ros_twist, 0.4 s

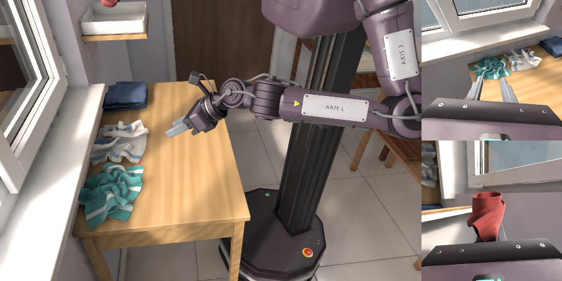R 538 -508 1260, 84 -4 -54, 54 -4 84, 10. L 476 100 1071, 65 -45 -62, -62 -78 -8, 36. Base. Camera 633 753 1577, -29 -72 -64, -93 37 0

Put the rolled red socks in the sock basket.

right_twist: {linear: {x: -0.010, y: -0.163, z: -0.008}, angular: {x: 0.03, y: 0.21, z: -0.28}}
right_gripper: {position: 0.005}
left_twist: {linear: {x: 0.045, y: 0.011, z: -0.009}, angular: {x: 0.19, y: 0.39, z: 0.21}}
left_gripper: {position: 0.036}
cmd_vel: {linear: {x: 0.000, y: 0.000}, angular: {z: 0.000}}
